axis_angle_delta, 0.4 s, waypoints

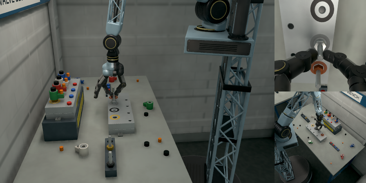R 534 213 128, 0 0 -100, 94 34 1, 6, tips 0 -16 175, 30 95 176, 0 14 177, -30 95 176. Base. Camera 123 1445 684, 20 -90 -39, -97 -22 1

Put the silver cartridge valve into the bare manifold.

position: 0.0 -0.2 0.0; rotation: 0.00 0.00 -1.00 54.6; gripper: 0.0; thumb: 0.0 1.9 -0.9; index: 0.0 0.0 0.0; middle: 0.0 -3.0 -1.5; ring: 0.0 0.0 0.0
base: 0.0 0.0 0.0
